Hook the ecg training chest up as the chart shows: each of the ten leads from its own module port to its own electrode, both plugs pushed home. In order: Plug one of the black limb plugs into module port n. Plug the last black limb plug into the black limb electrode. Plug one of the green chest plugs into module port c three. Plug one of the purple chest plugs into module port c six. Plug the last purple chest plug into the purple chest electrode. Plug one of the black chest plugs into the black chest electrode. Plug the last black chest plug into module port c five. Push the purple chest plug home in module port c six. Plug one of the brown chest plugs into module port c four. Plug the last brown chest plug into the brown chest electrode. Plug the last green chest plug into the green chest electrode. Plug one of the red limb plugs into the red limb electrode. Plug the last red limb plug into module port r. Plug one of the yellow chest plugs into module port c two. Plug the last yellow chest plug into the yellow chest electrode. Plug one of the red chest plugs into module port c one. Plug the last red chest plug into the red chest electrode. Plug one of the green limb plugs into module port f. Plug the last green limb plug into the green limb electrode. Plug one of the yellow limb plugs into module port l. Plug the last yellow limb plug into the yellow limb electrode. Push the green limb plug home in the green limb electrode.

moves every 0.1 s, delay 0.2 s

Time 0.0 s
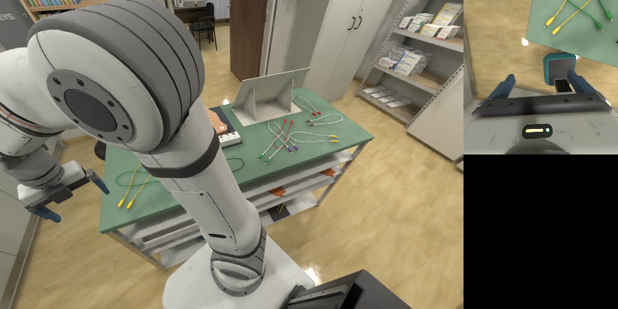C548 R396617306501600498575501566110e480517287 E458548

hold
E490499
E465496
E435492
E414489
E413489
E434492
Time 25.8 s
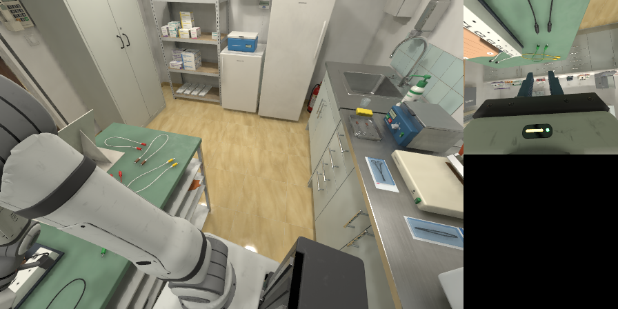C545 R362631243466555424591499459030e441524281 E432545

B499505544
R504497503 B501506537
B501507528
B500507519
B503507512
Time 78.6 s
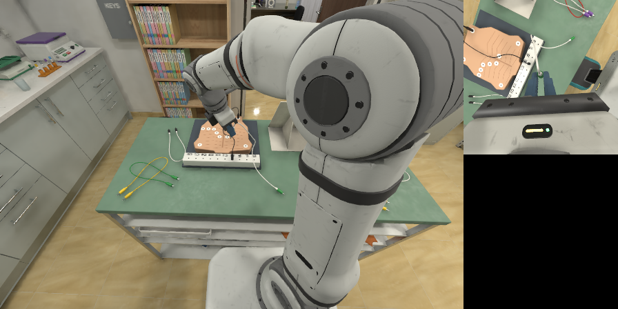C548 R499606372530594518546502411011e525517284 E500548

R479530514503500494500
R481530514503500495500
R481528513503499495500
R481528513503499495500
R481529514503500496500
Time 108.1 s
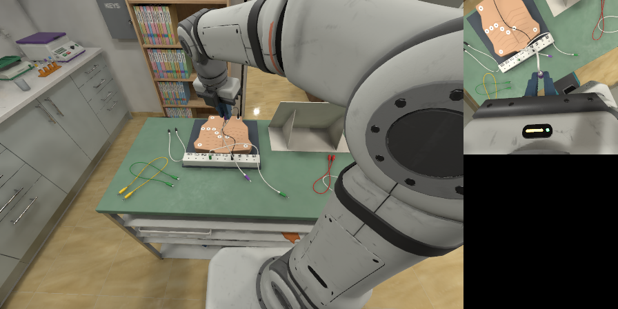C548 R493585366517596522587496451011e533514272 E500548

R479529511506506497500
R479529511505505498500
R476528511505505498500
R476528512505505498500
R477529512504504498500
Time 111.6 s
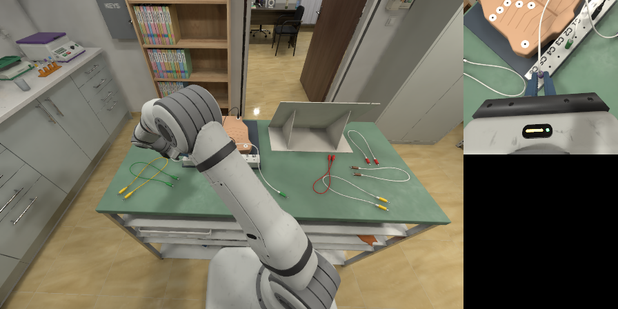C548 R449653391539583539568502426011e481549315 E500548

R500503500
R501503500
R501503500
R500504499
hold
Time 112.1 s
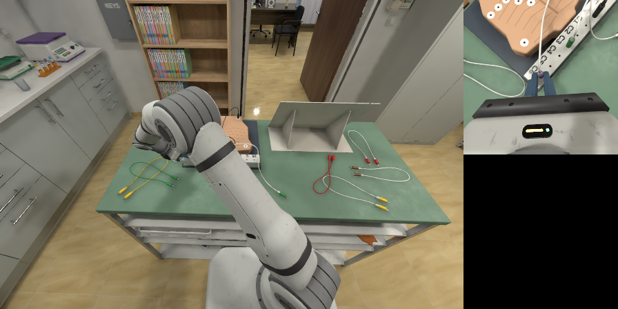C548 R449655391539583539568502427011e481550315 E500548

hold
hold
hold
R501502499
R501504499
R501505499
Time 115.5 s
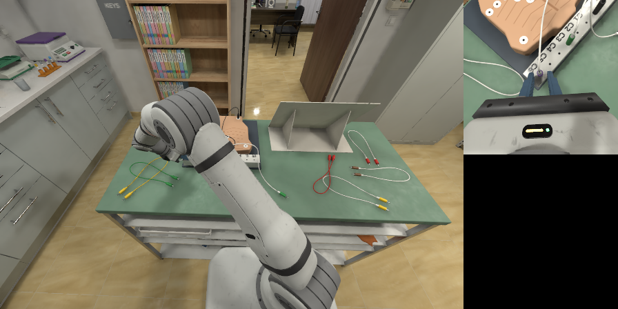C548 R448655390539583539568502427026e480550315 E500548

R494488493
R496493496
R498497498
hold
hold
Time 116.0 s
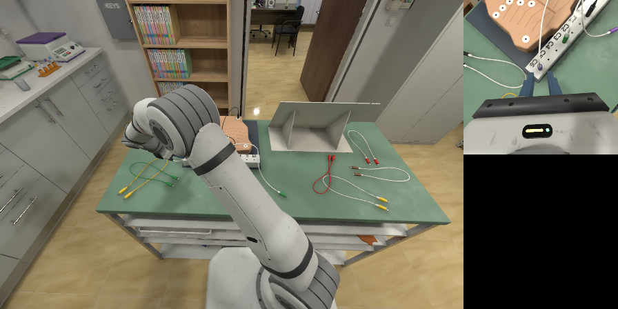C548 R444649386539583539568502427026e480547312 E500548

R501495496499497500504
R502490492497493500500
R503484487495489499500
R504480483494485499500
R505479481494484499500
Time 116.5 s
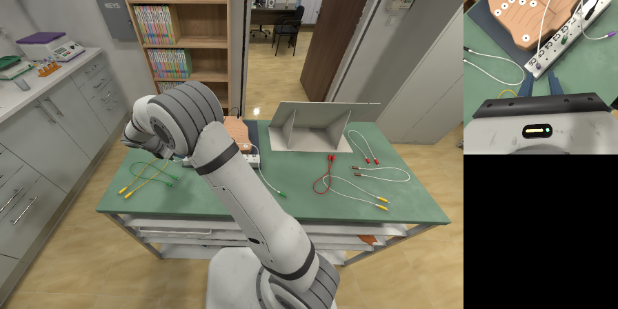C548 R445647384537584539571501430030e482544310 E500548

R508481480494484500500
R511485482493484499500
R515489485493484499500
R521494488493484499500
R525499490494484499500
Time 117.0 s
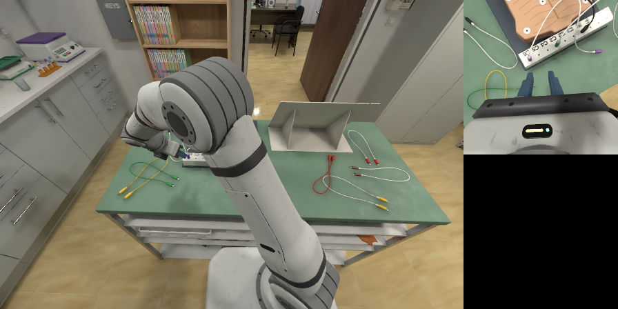C548 R448636373526588538590492457030e492532300 E500548

R527502491494484499500
R529503491493484499500
R530502491493484499500
R529501492493484499500
R528501493494485499500
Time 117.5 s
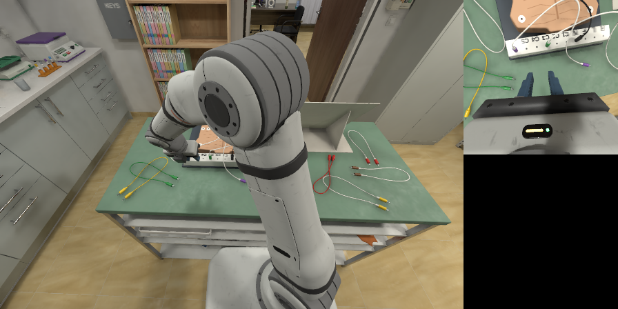C548 R462637367517593534598487487030e505524295 E500548

R529501493494485499500
R529501492493484499500
R529502492493484499500
R529503492493484499500
R529503492494483499500
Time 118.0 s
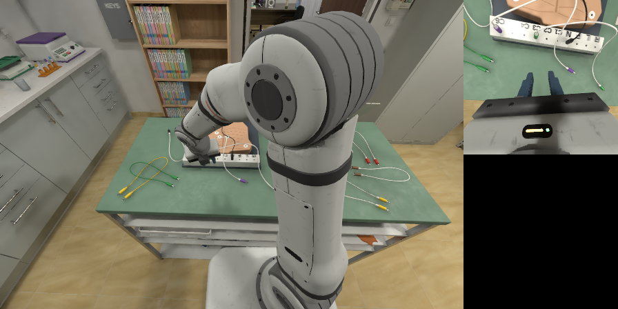C548 R477638362509596526597486518030e517520290 E500548

R528502492494483499500
R528503493493484499500
R526506495493484499500
R525510498494484499500
R524516500494484499500
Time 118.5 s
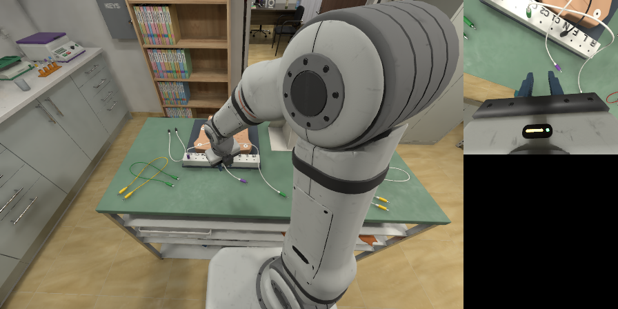C548 R493639357503599516587489548030e525517287 E500548

R522522503493484499500
R519527508493483499500
R517530512494483499500
R515529512495485499500
R513526510496488499500
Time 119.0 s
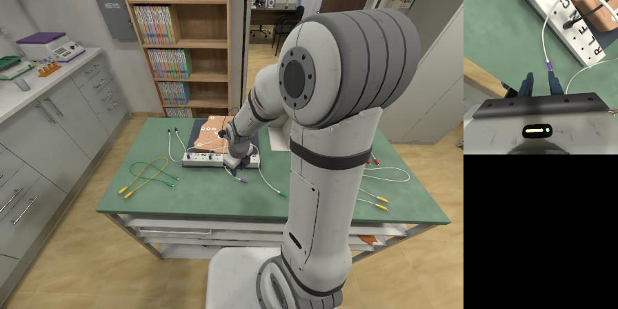C548 R504649357501600506570495571030e527520296 E500548

R510520507497491499500
R507514504497493499500
R504507502
hold
hold
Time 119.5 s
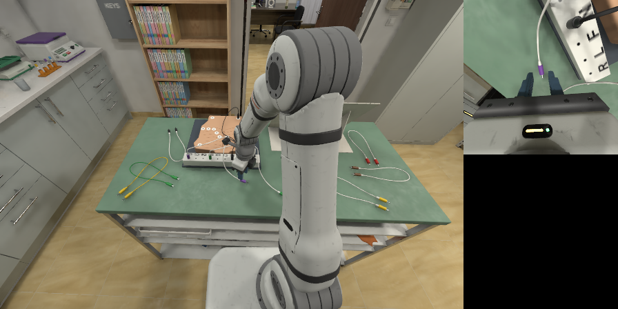C548 R511662362502600498553501585030e526526311 E500548

hold
R500508499500498500496
R500515498501496500500
R500518499501495500500
R501517500500496500506
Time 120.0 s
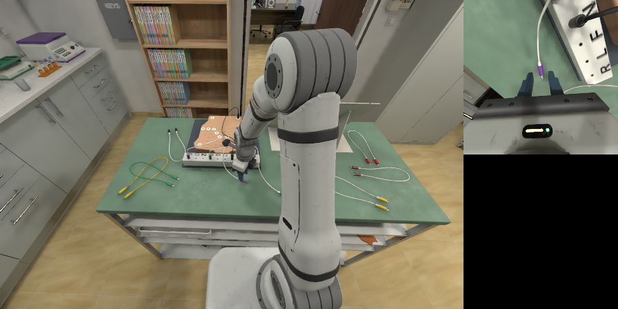C548 R511664361502600498551501586030e526527312 E500548

R502517500500497500515
R502516501
R501510500
R500503500500500500490
hold
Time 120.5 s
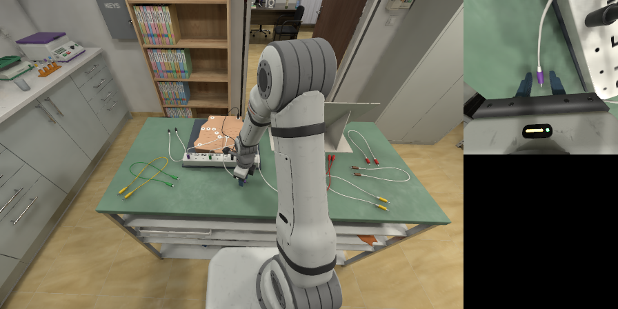C548 R512673361502600499546500589039e524532319 E500548

hold
hold
hold
hold
R501502500500500500474
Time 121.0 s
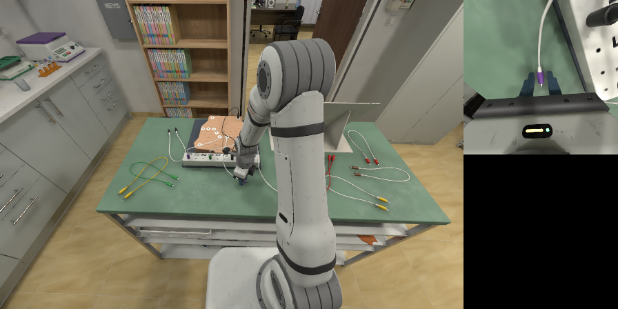C548 R512673361502600498546501589025e524532320 E500548

hold
hold
hold
hold
hold
R499499496
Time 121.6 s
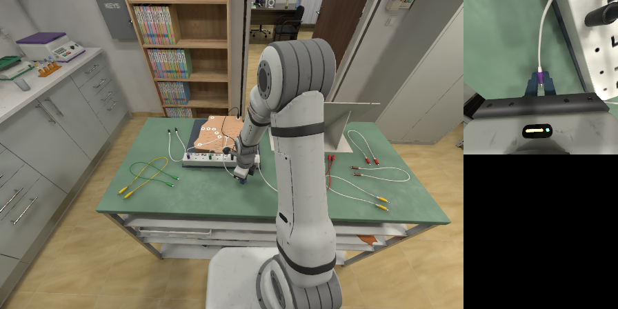C548 R512673361502600498546501589011e524532320 E500548

R499497491500499500500
R498496487
R497496483500499500500
R496498481500498500500
R496499480500498500500
R496500480500498500500
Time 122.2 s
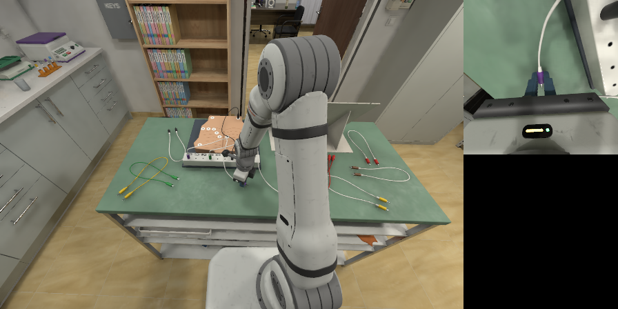C548 R511672356502600498545500589011e524530316 E500548

R497501481
R497502483500499500500
R497503486500499500500
R498503490
R499503494499499500500
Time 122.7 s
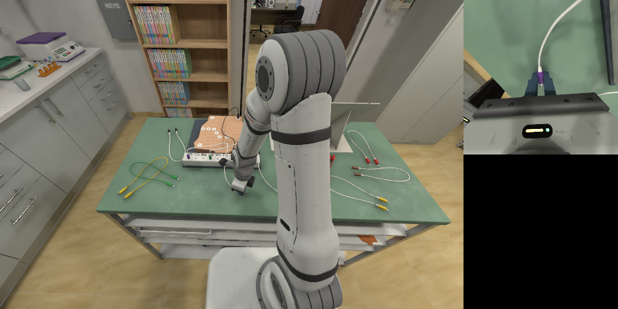C548 R510672347502600499543500590011e522527312 E500548

R500502497
hold
R500502498500500500500
hold
hold
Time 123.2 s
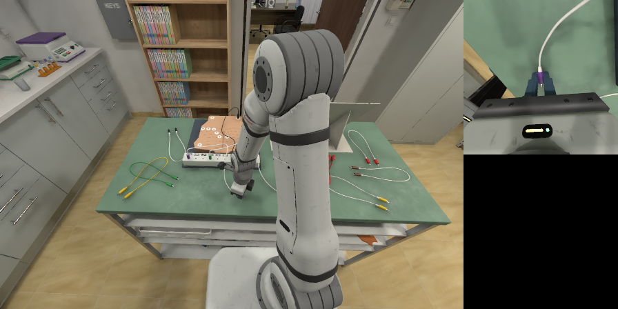C548 R509673343502600499541500591011e522527311 E500548

R500502498500500500519
hold
hold
hold
hold
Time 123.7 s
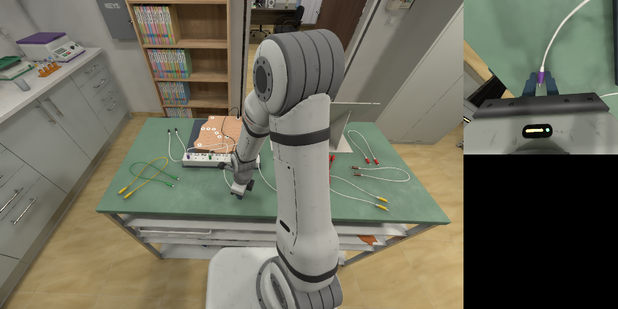C548 R509673343502600499541500591023e521527311 E500548

hold
R499501498
R500496498498500498500
R500491498497500495500
R499492499496501491500
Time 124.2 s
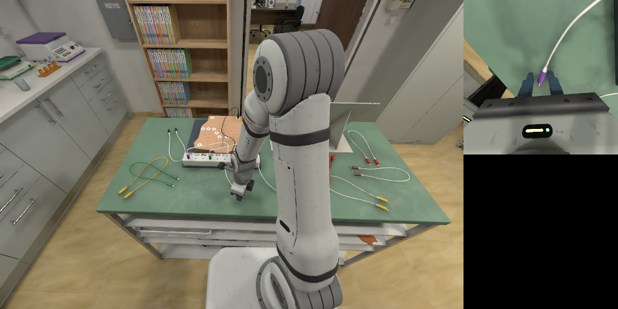C548 R509673343502600499541500591030e521527311 E500548

R499496500494500486500
R500498501493500484500
R501498501493500484500
R502497500493500484500
R501497500494500484500
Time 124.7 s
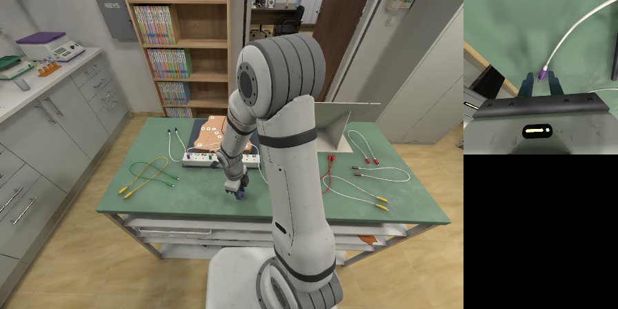C548 R509670343524596489541500591030e516529311 E500548

R500498500494500484500
R500498500493500484500
R501498500493500484500
R501498500493500484500
R501498500493500484500
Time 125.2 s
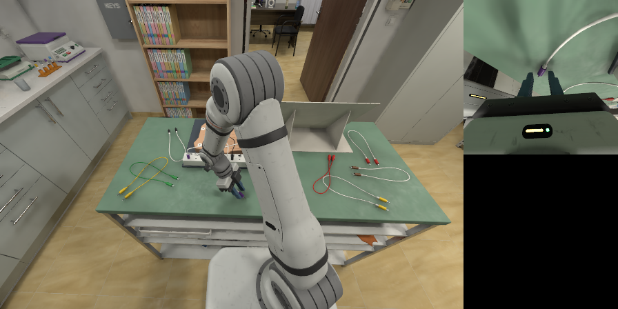C548 R510668343551583478541499591030e506536318 E500548

R500498500493500485500
R500498500494500486500
R500498500495500488500
R500498499496500491500
R501499499497500493500
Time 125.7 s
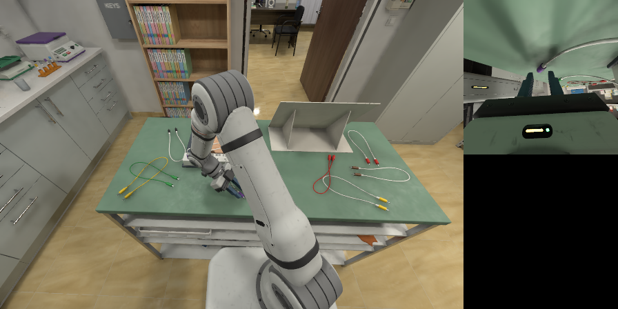C548 R510667343570564469541499591030e496546325 E500548

hold
R500500500
hold
hold
R500500501500502500500
R501501501500505500500
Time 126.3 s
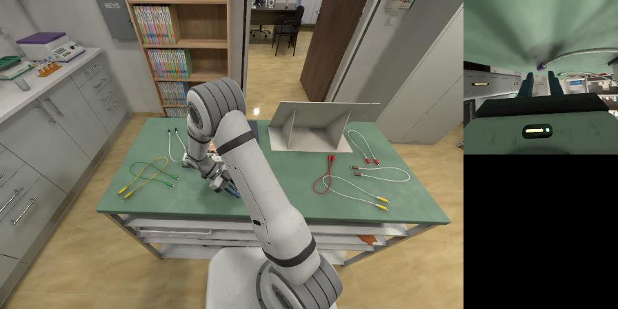C548 R510667342576555466541499591030e493551327 E500548

R501502501500508500500
R500502501500509500500
R500503501500508500500
R500504501500507500500
R501506501
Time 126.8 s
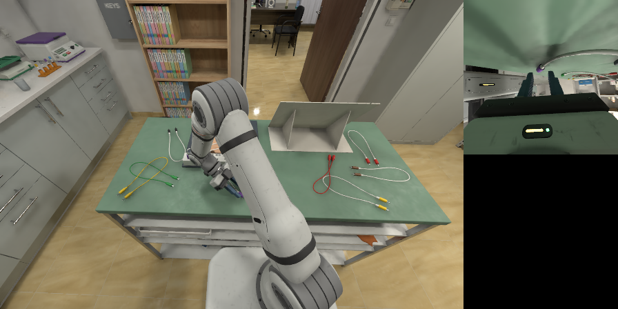C548 R510668343572555458551499586030e494552330 E500548

R501507500
R500505500
R500503500
R500502500
hold
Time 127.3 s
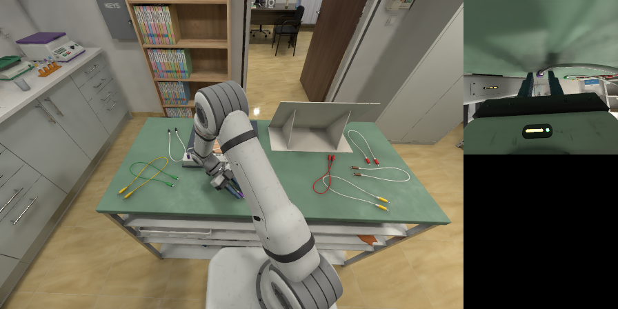C548 R510670343570555454555499583030e495555333 E500548

hold
R500500500500500500470
hold
hold
hold
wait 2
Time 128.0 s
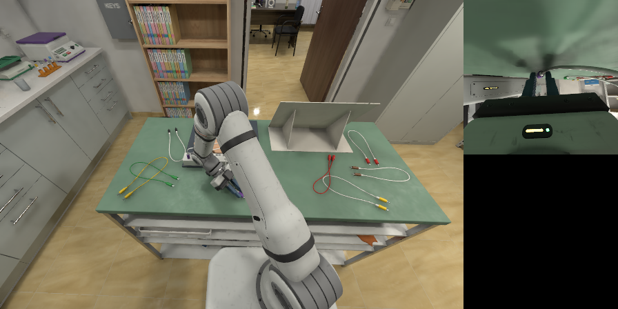C548 R510671343570555454555499583015e495555333 E500548

hold
hold
R499491499502501503500
R497480499504501506500
R493468499507501509500
R488462500510502511500
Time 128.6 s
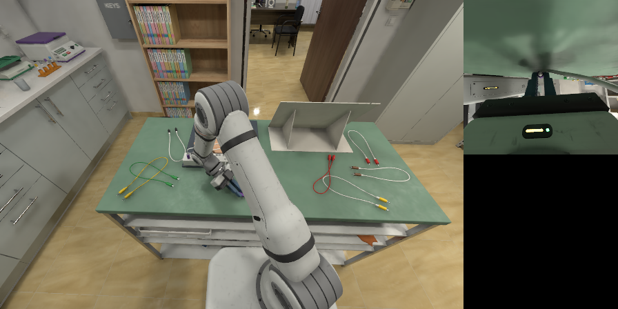C548 R510669343569556455556499583011e496554332 E500548

R482463502511503513500
R478467503511502513500
R474471504510502513500
R472473505510502514500
R473474506511502514500
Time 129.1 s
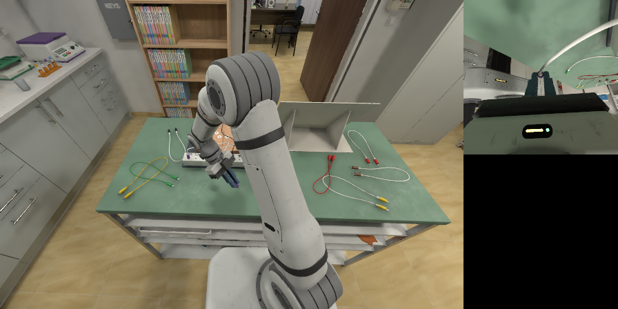C548 R502652344554577465559496581011e505534315 E500548

R474474505511502514500
R473475505511503514500
R471476505511503514500
R467478506511502513500
R462480508511502513500
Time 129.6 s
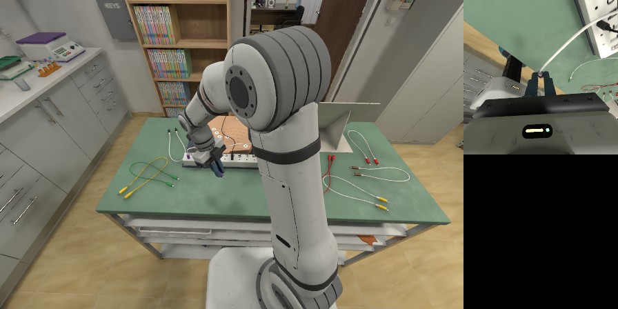C548 R488639347533592479562496578011e513524300 E500548

R456483512511502514500
R452485516511502514500
R450487518511502514500
R450489518511502514500
R451490519511502514500
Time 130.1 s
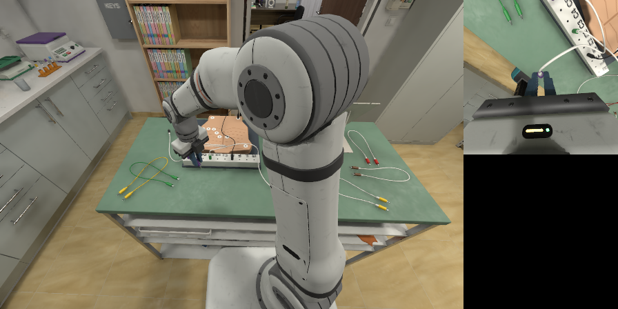C548 R465627353506600500567496574011e515520292 E500548

R452490519511502514500
R454491523511502513500
R457494528510502512500
R463499535508502510500
R470503540507501508500
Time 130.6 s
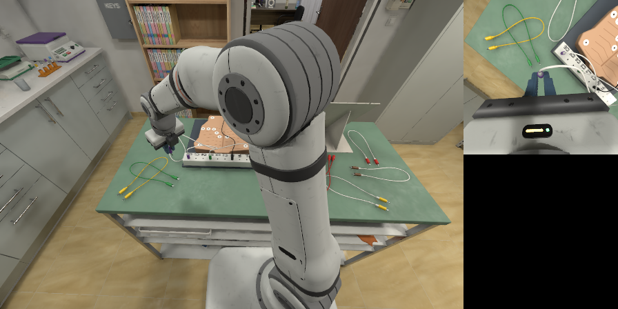C548 R439621364482596520571498571011e510522293 E500548

R475506545506501507500
R478507548506501507500
R479507548506501506500
R480507547505501506500
R486509546504502505500
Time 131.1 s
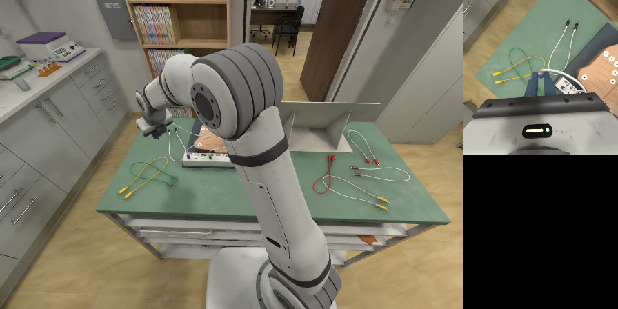C548 R422622386469589532573501569011e500530305 E500548

R494512546504504504500
R507515545503507503500
R518517543502508502500
R525519542501509501500
R527520540500510500500
